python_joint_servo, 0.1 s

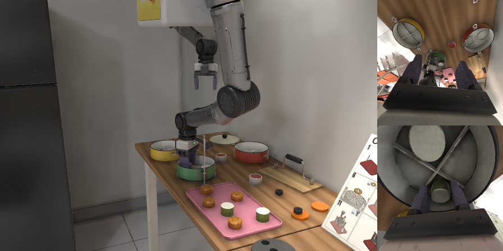R joints 12 6 -104 79 11 -71 -30, 63 52 42, 0 0 -100, -76 -65 0, 45. L joints 60 65 -113 136 48 -62 -44, 234 255 302, -8 -12 -99, 82 -57 0, 70. Torso joints 622. Base. Camera -415 -1140 562, 36 89 -27, 93 -38 -1
right.servo_j([0.217, 0.096, -1.823, 1.376, 0.201, -1.239, -0.523])
right.gripper.move(0.045)
left.servo_j([1.044, 1.140, -1.967, 2.368, 0.838, -1.079, -0.776])
left.gripper.move(0.070)
torso.move(0.622)
base.move(0.000, 0.000, 0.000)

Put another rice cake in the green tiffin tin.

right.servo_j([0.239, 0.126, -1.825, 1.518, 0.208, -1.345, -0.502])
left.servo_j([1.044, 1.141, -1.967, 2.369, 0.838, -1.080, -0.776])
